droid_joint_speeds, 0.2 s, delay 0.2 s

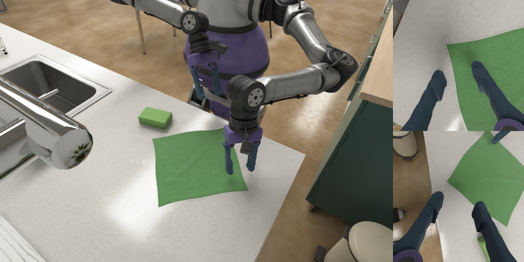R joints 103 -2 -99 90 -102 52 31, 458 192 1022, 33 48 -81, 91 -38 15, 48. L joints 74 47 -67 79 -117 93 -106, 609 387 952, 20 16 -97, 72 -69 3, 42. Torso joints 231. Camera 1007 525 1491, -58 -41 -71, -57 82 -1

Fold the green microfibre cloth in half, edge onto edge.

[-0.09, -0.25, -0.09, -0.22, -0.34, 0.05, 0.88, 0.58, -0.01, 0.00, 0.00, 0.00, 0.00, -0.01, 0.00, 0.58, 0.004]
